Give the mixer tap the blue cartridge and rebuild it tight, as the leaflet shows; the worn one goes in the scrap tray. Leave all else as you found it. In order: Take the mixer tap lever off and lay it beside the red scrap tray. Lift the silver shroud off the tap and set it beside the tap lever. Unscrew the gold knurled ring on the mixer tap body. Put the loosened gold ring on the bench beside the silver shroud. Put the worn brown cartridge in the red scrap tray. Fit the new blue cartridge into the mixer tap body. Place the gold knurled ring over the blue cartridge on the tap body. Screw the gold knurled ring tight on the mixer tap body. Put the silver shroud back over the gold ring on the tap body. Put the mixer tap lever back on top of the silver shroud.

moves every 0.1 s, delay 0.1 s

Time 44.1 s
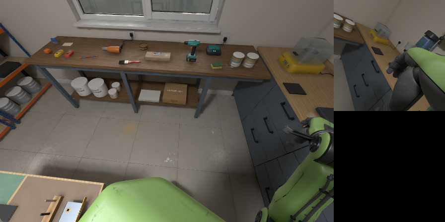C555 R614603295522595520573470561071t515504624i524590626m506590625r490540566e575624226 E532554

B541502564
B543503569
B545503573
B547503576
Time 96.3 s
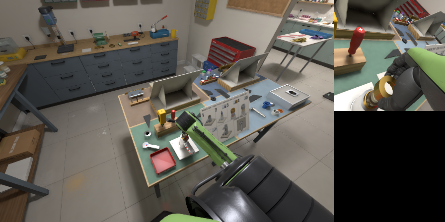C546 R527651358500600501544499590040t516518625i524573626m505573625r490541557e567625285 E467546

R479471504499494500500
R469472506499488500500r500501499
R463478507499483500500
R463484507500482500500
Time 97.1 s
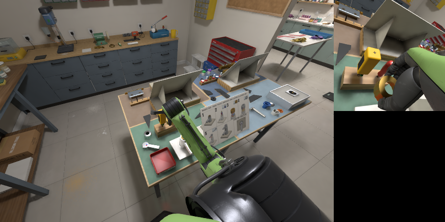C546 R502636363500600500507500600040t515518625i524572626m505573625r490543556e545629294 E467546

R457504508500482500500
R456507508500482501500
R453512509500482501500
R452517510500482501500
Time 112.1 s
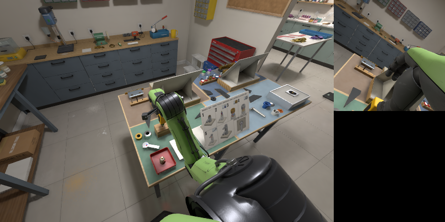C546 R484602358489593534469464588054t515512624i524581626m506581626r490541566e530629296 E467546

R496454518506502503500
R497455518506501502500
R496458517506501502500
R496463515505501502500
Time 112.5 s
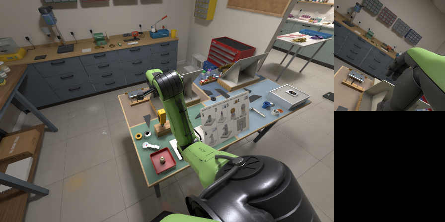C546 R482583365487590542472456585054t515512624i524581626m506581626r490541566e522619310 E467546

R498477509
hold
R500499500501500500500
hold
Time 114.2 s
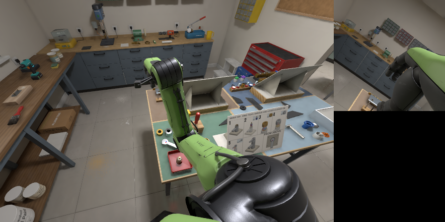C546 R481575369485588546473452584054t515512624i524581626m506581626r490541566e518612316 E467546

B500500580
B500500583
B500500584
R499499499 B500500586
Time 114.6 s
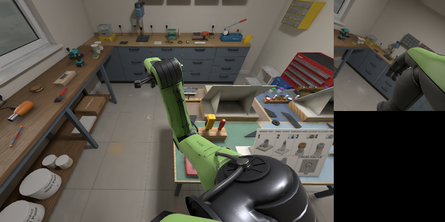C546 R481575369485588546473452584054t515512624i524581626m506581626r490541566e518612316 E467546

B500500585
B500500584
B500500582
B500500579
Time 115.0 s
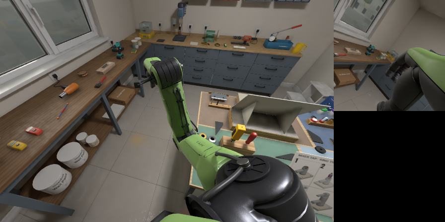C546 R481575369485588545473452584054t515512624i524581626m506581626r490541566e518612316 E467546

B500500574
B500500569
B500500564
B500500557
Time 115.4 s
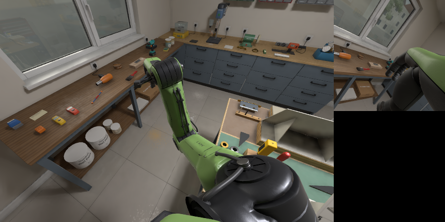C546 R481575369485588546473452584054t515512624i524581626m506581626r490541566e518612316 E467546

R501500500 B500500550
B500500542
B500500534
B500500526
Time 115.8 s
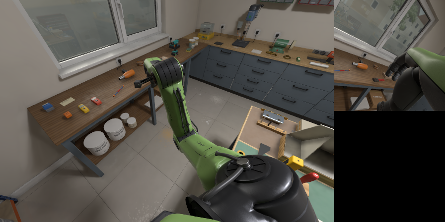C546 R481575369485588546473452584054t515512624i524581626m506581626r490541566e518612316 E467546

B500500517
R501500500 B500500508
B502500499
B507500493
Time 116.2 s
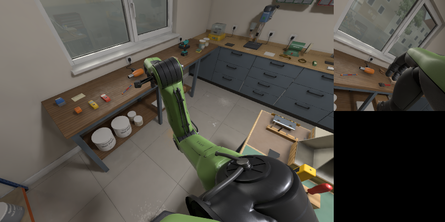C546 R481575369485588546474452584054t515512624i524581626m506581626r490541566e518612316 E467546

R500500500500500500500 B513500487
B520500481
B526499475
R500501502 B531499470
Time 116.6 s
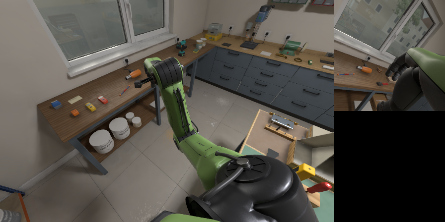C546 R481574369485588546474452583054t515512624i524581626m506581626r490541566e518612317 E467546

B536499466
B542499462
B548498456
B552498451
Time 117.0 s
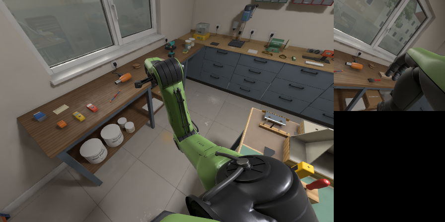C546 R482574369485588546474452584054t515512624i524581626m506581626r490541566e518612316 E467546

B556497448
B560497445
B564497441
B567496439
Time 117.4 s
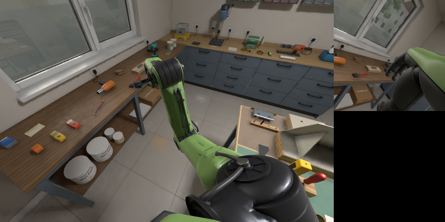C546 R482574369485588546474452584054t515512624i524581626m506581626r490541566e518612316 E467546

B570496435
R501501501 B572495434
B573495432
B575495431
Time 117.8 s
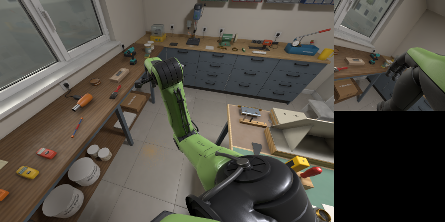C546 R482575369485588546474452584054t515512624i524581626m506581626r490541566e519612316 E467546

B576495432
B577495430
B576495430
R501500501 B575495431
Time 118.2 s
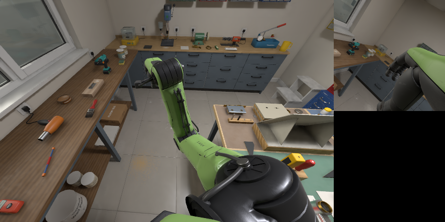C546 R482575369485588546474452584054t515512624i524581626m506581626r490541566e519612316 E467546

B574495432
B573495434
B571495436
B567496439
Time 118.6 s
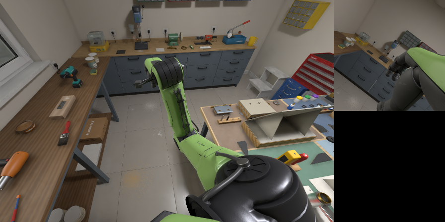C546 R482575369485588546474452584054t515512624i524581626m506581626r490541566e518612316 E467546

B564496442
B561496445
B557496448
B552497453
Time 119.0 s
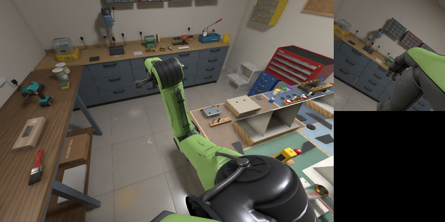C546 R482575369485588546474452584054t515512624i524581626m506581626r490541566e519612316 E467546

B547497458
B543498462
B538498467
B532498473
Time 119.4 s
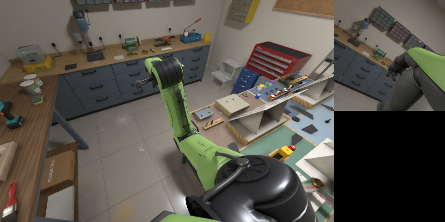C546 R482575369485588546474452584054t515512624i524581626m506581626r490541566e519612316 E467546

R500499499 B526499478
B520499485
R500499498 B514499490
B508499494
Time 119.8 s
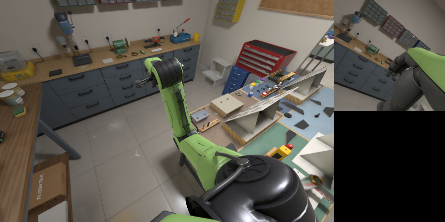C546 R482575369485588546474452584054t515512624i524581626m506581626r490541566e518612315 E467546

B504499498
B503499497
B505499496
B509499495
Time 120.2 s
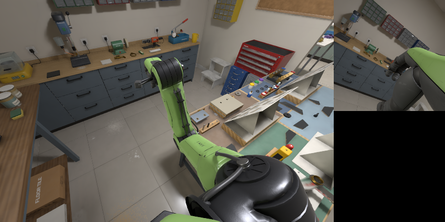C546 R482575369485588546474452584054t515512624i524581626m506581626r490541566e518612316 E467546

B513499495
B517499495
B520499496
B523499496
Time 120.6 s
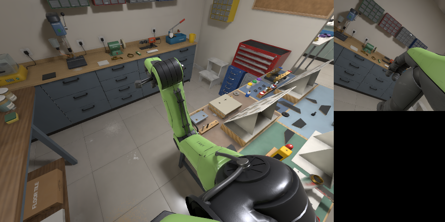C546 R482575369485588546474452584054t515512624i524581626m506581626r490541566e518612316 E467546

B527499496
B530499496
B534500496
B537500495
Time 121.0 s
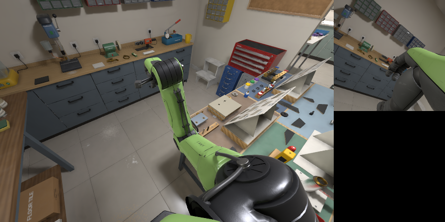C546 R482574369485588546474452584054t515512624i524581626m506581626r490541566e518612316 E467546

B540500493
B543500490
R500500500 B546500489
B549500488
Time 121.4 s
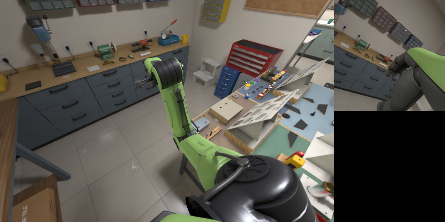C546 R482575369485588546474452584054t515512624i524581626m506581626r490541566e518612316 E467546

B552500486
B554500484
B557500482
B559500480
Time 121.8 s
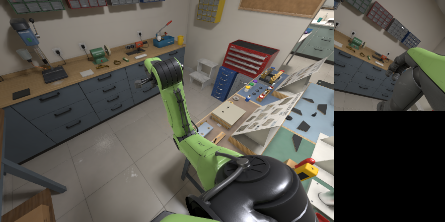C546 R481575369485588546474452584054t515512624i524581626m506581626r490541566e518612316 E467546

B562500478
B564500477
R500500501 B566500475
B567499473
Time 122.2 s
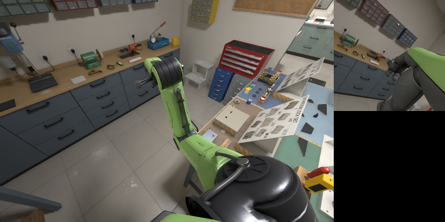C546 R481574369485588546474452584054t515512624i524581626m506581626r490541566e518612316 E467546

B570499471
B571499472
B573499472
B574499471
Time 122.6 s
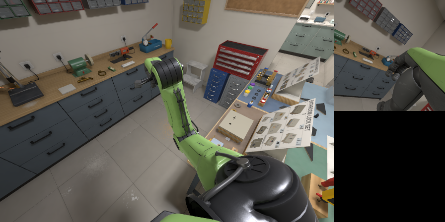C546 R482574369485588546474452584054t515512624i524581626m506581626r490541566e518612316 E467546

B576499470
B576498469
B577498468
B578498470
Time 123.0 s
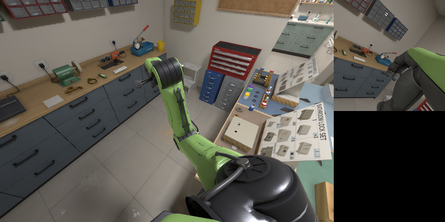C546 R482575369485588546474452584054t515512624i524581626m506581626r490541566e518612316 E467546

R501500500 B579498471
B579498470
B579498470
B580498470
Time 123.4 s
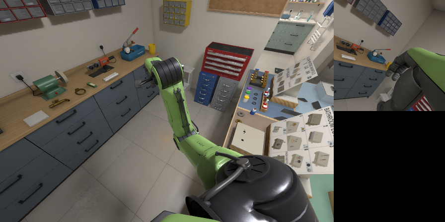C546 R482574369485588546474452584054t515512624i524581626m506581626r490541566e518612316 E467546

B580498469
B579498470
B579498470
B578498470
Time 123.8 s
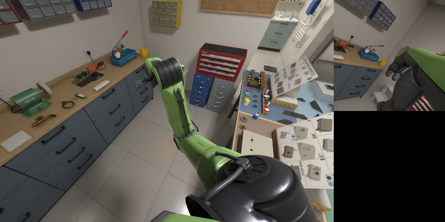C546 R482575369485588546474452584054t515512624i524581626m506581626r490541566e518612316 E467546

B577498471
B576498471
B575498472
B574498472
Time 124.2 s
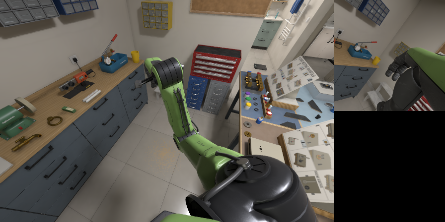C546 R482575369485588546474452584054t515512624i524581626m506581626r490541566e518612316 E467546

B573498473
B572498473
B570498474
B568498475
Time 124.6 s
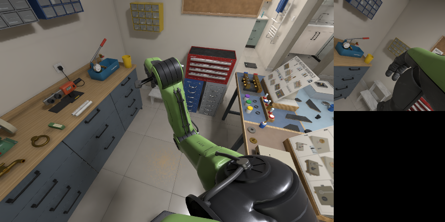C546 R482575369485588546474452584054t515512624i524581626m506581626r490541566e518612316 E467546

B566498476
B564498477
B562498478
B559498479
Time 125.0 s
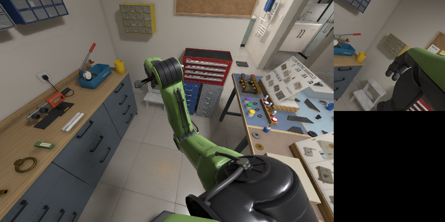C546 R482575369485588546474452584054t515512624i524581626m506581626r490541566e518612316 E467546

B557498480
B554499481
B552499482
R500500499 B549499482
